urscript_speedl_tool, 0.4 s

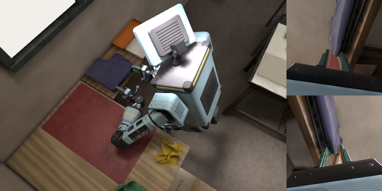R -77 1306 868, -86 20 46, -18 -98 9, 35. L -190 1300 682, -79 19 58, 15 98 -12, 34. Base. Camera 1364, 0 90 44, 100 0 0

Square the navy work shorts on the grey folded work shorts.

speedl(in_tool([0.000, -0.002, -0.025, 0.00, 0.01, 0.01]), a=5) # right
rq_move(180) # right
speedl(in_tool([0.002, 0.001, -0.016, 0.00, 0.00, 0.00]), a=5) # left
rq_move(177) # left
set_base([0.000, 0.000, 0.000])
